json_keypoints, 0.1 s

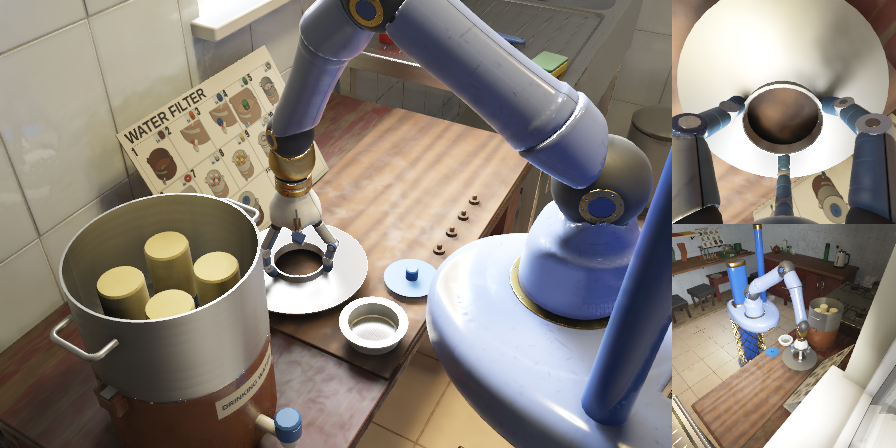R 498 95 51, 0 0 -100, 94 34 0, 91, tips 0 -55 147, 46 27 147, -45 26 147. Base. Camera -148 672 805, 54 -57 -62, -73 -68 -1
{"arm": {"points": [497.6, 94.7, 170.5, 445.6, 75.6, 50.6, 549.5, 113.6, 50.4], "thumb": [0.0, -55.2, 146.6], "index": [46.0, 26.6, 146.6], "middle": [-44.8, 25.5, 146.6]}, "base": [0.0, 0.0, 0.000]}

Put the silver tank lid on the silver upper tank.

{"arm": {"points": [498.3, 92.7, 182.7, 453.3, 76.1, 62.7, 543.1, 108.9, 62.6], "thumb": [0.0, -34.5, 144.6], "index": [19.9, 11.6, 141.6], "middle": [-17.9, 10.5, 140.6]}, "base": [0.0, 0.1, 0.000]}
